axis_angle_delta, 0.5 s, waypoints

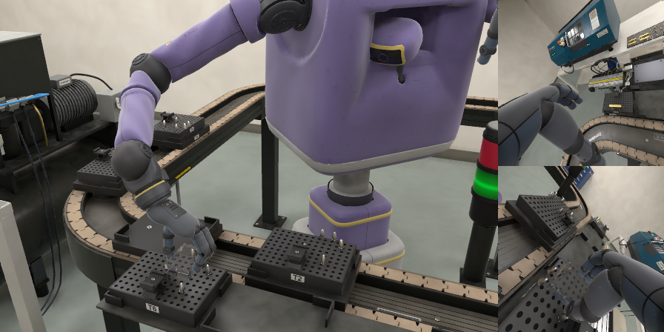R 295 -550 76, 11 -11 -99, 71 70 0, 44, tips 17 10 106, 26 69 107, 7 69 107. L 481 -69 420, 0 0 -100, -100 0 0, 83, tips 17 11 104, 26 -92 107, 7 -92 107. Camera 969 -679 576, -85 32 -42, 37 93 -2

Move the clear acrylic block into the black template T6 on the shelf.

right position: -0.2 -0.1 -2.4; rotation: -0.91 -0.39 -0.15 0.3; gripper: 2.9; thumb: 0.2 2.9 -0.6; index: 0.0 -2.0 -0.5; middle: 0.0 -1.1 -0.2
left position: 0.0 0.0 0.0; rotation: -0.69 -0.71 -0.14 0.1
